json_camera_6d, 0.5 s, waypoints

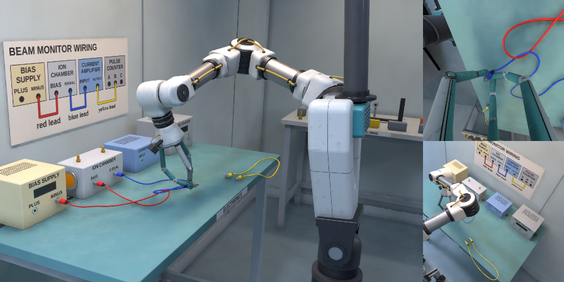R -73 128 1347, 29 87 41, -52 -22 83, 5, tips 0 -19 198, 1 2 198, -6 1 200. Base. Camera 525, 4 -97 -26
{"arm": {"position": [-0.073, 0.128, 1.347], "rotation": [-0.807, 0.446, -0.387, -0.517, -0.217, 0.828], "gripper": 0.005, "thumb": [0.000, -0.019, 0.198], "index": [0.001, 0.002, 0.198], "middle": [-0.006, 0.001, 0.200]}, "base": [0.000, 0.000, 0.000]}

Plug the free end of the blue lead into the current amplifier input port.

{"arm": {"position": [-0.086, 0.098, 1.376], "rotation": [-0.558, 0.532, -0.636, -0.806, -0.166, 0.568], "gripper": 0.023, "thumb": [0.000, 0.000, 0.192], "index": [-0.022, -0.013, 0.185], "middle": [0.023, -0.014, 0.185]}, "base": [0.000, 0.000, 0.000]}
